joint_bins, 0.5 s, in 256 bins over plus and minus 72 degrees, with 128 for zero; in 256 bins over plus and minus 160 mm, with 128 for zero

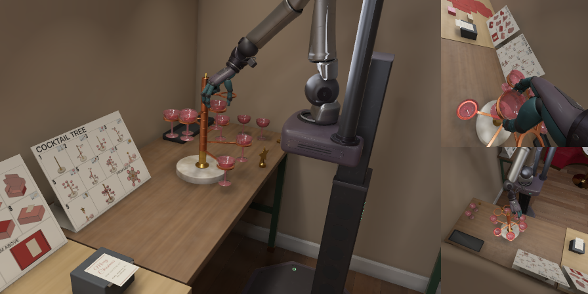R joints -21 9 -31 126 61 40 -101, 425 53 335, 0 1 -100, 69 72 0, 66, tips 15 7 124, 23 88 125, 6 88 125, -10 43 56, -22 41 51. Torso joints 782. Base. Camera -151 1326 775, 37 -84 -41, -90 -42 6

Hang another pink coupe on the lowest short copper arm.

128 128 128 128 128 128 128 239 128 107 128 128 144 128 128 144 128 128 127 131 128 127 130 128 128 128 128
